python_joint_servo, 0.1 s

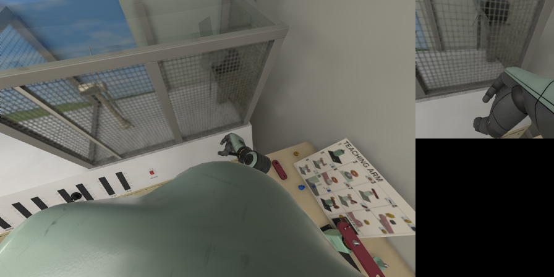R joints 25 -11 143 40 -101 4, 418 35 227, -2 51 -86, 100 2 -1, 23, tips 19 27 149, 20 85 150, 8 53 90, -13 48 80. Torso joints 769. Base. Head 16 60. Camera 94 18 873, 48 13 -87, 27 -96 0
arm.servo_j([0.432, -0.188, 2.488, 0.692, -1.765, 0.066])
arm.gripper.move(0.023)
arm.move_thumb(0.019, 0.027, 0.149)
arm.move_index(0.020, 0.085, 0.150)
arm.move_middle(0.008, 0.053, 0.090)
arm.move_ring(-0.013, 0.048, 0.080)
torso.move(0.769)
base.move(0.000, 0.000, 0.000)
head.move(0.274, 1.049)

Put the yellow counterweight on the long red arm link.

arm.servo_j([0.431, -0.189, 2.489, 0.691, -1.764, 0.066])
base.move(0.000, 0.000, -0.106)
